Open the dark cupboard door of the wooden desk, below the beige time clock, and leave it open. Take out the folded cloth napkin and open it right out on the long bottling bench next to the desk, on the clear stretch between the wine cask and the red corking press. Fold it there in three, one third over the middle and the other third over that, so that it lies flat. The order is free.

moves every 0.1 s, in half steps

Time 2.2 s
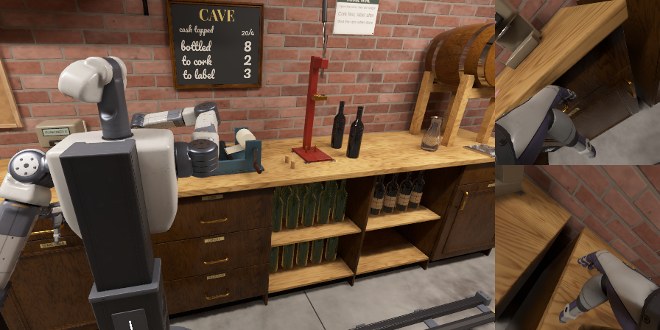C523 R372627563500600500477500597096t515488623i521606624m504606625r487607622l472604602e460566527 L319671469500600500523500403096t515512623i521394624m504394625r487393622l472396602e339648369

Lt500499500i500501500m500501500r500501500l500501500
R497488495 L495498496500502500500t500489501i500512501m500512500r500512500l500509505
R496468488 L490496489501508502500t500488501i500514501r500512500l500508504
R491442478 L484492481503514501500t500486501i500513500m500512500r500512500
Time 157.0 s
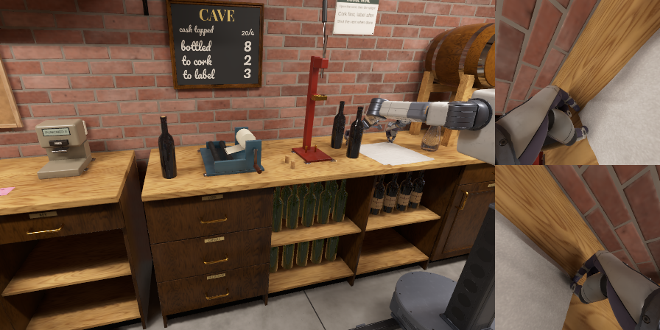C523 R752645698523597506473500596000t516540623i517554624m507545563r490543556l478542551e810576621 L671645674469594491526499404020t515478624i515429625m507457575r490460566l479461560e663568583

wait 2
Rt500502500i500498500
Rt500501500i500499500m499499501r500500501l500500501 Li500499500
Rm499499502r500500502
Rm500499503l501499502 Li501499500
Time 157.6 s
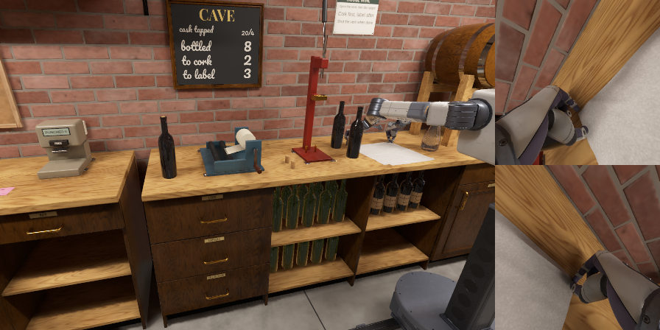C523 R752645698523597506473500596000t516539623i517554624m506544564r490543557l478542552e810576621 L671645674468594491526499403020t515478624i514429625m507457575r490460566l479461560e663568583

Rt500502500i500498500 L495510498499500498500
L495512498500500500500
Rt500503499
Rt500505499i500497499m500501499
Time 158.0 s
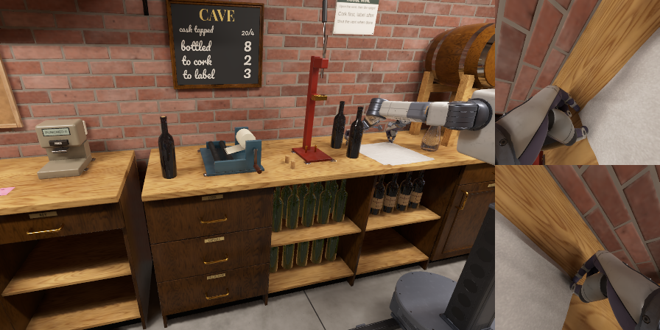C523 R751645698523597506473500596000t516539624i517554625m507544566r490543558l479541553e810576621 L671645674468594492526500403020t515478624i515429625m507457575r490460566l479461560e663568582

Ri501496499l500500499
hold
Rt500506498i501495498m500500499r499500499l500501499
Rt500508498i501493498
Rt500508497i501493497m500500499r500500499l500501499
Ri501492497m500500499r500501499 Lt501495500i500504500
Rt500509497 Lt500495500
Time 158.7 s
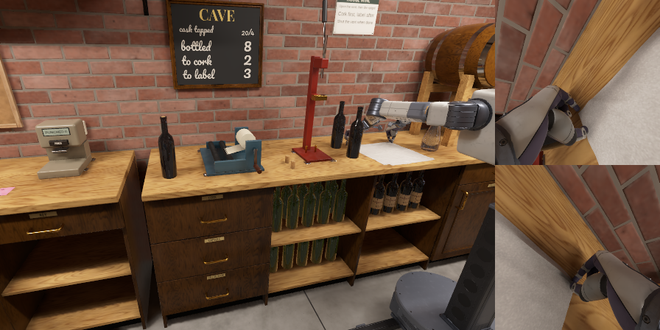C523 R752645698523597506473500596000t516540624i517554625m507545564r490543557l478542551e810576621 L671645674468594492526500403020t515478624i515429625m507457575r490460566l479461560e663568582

Rm500500499 Li500505500
Lt500495500i500506500
L497510499t501496500
Lt501496500i501506500
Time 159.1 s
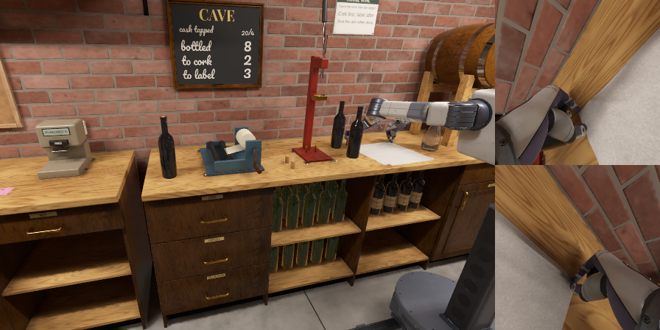C523 R752645698523597506473500596000t516540624i516554625m507545563r490543556l478542551e810576621 L671645674468594492526500403013t514473624i515432626m507457575r490460566l479461560e663568582

L497512499t501495500i501507500
Li501508499
Rr500500499 Lt500496500i501509499
Lt500496500i501509499
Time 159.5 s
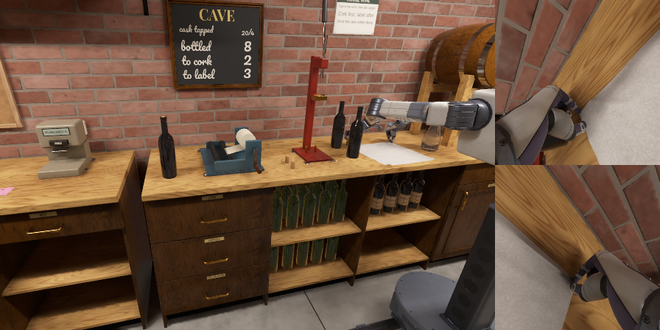C523 R752645698523597506473500596000t516540624i516554625m507545563r490543556l478542551e810576621 L670644674468594492526501403007t515468624i515436626m507457575r490460566l479461560e663568582

Lt500496500i501508499
L498514496t500496500i501509499
Lt500496500i501509499
Lt500495500i501509499
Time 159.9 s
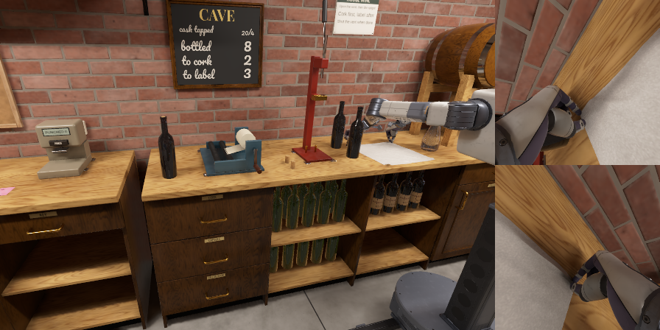C523 R752645698523597506473500596000t516540624i516554625m507545563r490543556l478542551e810576621 L670644674468594492526501403000t515463625i515439627m507457575r490460566l479461560e663568582

Lt500495500i502510499
L498514496t500495500i502511498
Lt500494500i502511497
L501512497i502510497
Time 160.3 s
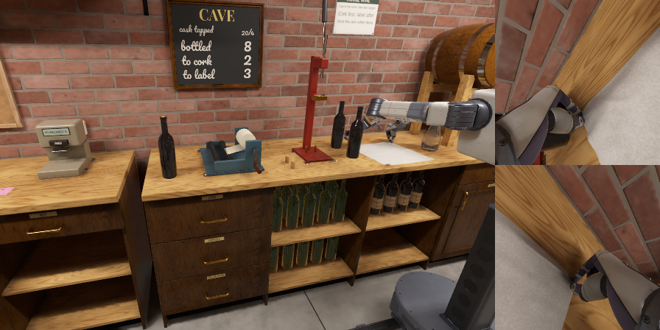C523 R752645698523597506473500596000t516540624i516554625m507545563r490543556l478542551e810576621 L670644674468594492526501403000t515458625i516445627m507457575r490460566l479461560e663568582

L501512497t500495500i501508498
Lt500496498m500500499r500500499
Lt501490496i502514495m500500497r500500497l500500498
Lt501487495i503516494l501500497
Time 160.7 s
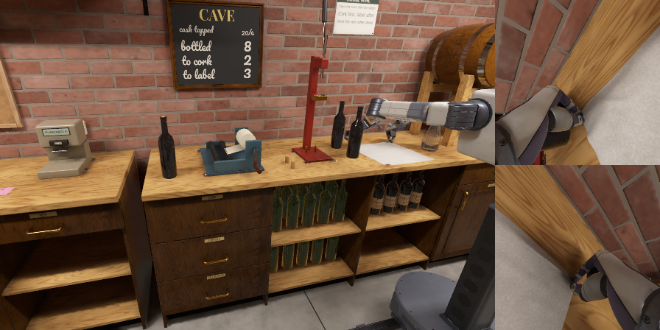C523 R752645698523597506473500596000t516540624i516554625m507545563r490543556l478542551e810576621 L670644674468594492526500404000t515456625i516446626m507457573r490460565l479461559e663568582

Lt501488496m500500497r500500497
Lm500500497r500500497l501499497
Lm500500497r500500497
Lm500500497r500500497l500500498
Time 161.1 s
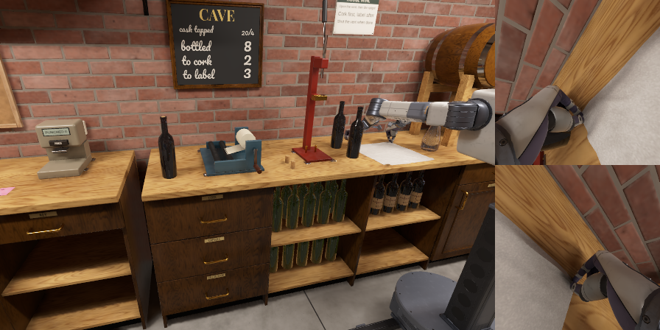C523 R751645698523597506473500596000t516540624i516554625m507545563r490543556l478542551e810576621 L670644674468594492526500404000t515456625i517446626m507457569r490460561l479460555e663568582

Lm500500497r500499497l500500498
L499502503500500500500r500500498
L500500500t501496498i501508497m500500501r500500501l501500500
L504498498498500496500t501510500i499494500m500500505r500501503l500500502
L512490501498500492500t501518500i498481501m500500506r500500506l500501506
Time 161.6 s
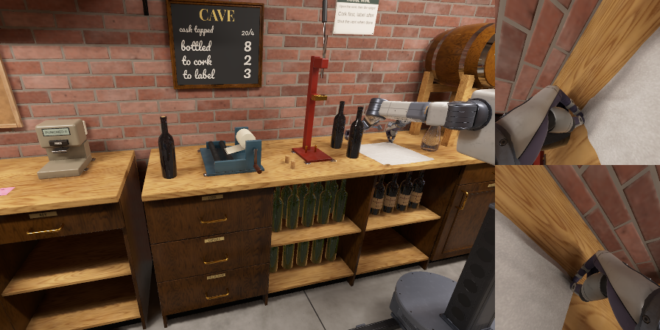C523 R751645698523597506473500596000t515540624i516554625m507545563r490543556l478542551e810576621 L670644674468594491526500404000t515459625i517446626m507457569r490460561l479460554e662568582

L522484507502500486500t500518500i498483500m500500506
L530484509505500479500i499489499m500500502
L532490510505500475500m500500501r500500502
L528494510504500478500r500500501
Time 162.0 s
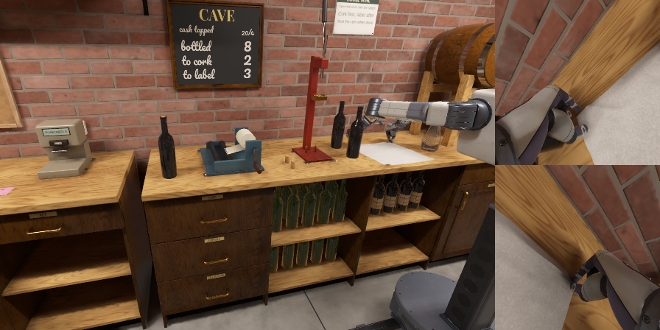C523 R751645698523597506473500596000t516540624i516554625m507545563r490543556l478542551e810576621 L676641675481598494526499404017t515476625i515430625m507457574r490460566l478461559e661567581

L522498509502500483500
L512500505502500490500
hold
hold
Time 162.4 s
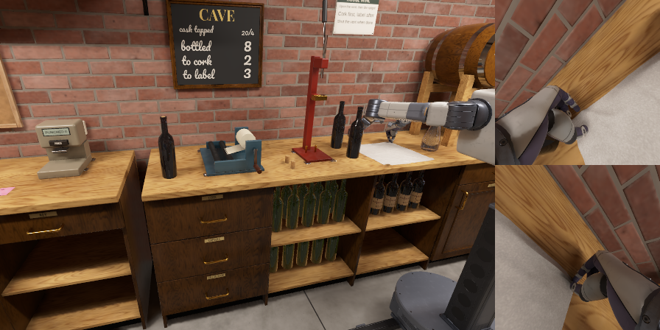C523 R751645698523597506473500596000t516540624i516554625m507545563r490543556l478542551e810576621 L679641676489599495526498403018t515477625i515430625m507457574r490460566l478461560e661568581

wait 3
L501502502
hold
hold
L498506501501500502500t500504499i500495500
L496510502
L496514502503500501500t500504500
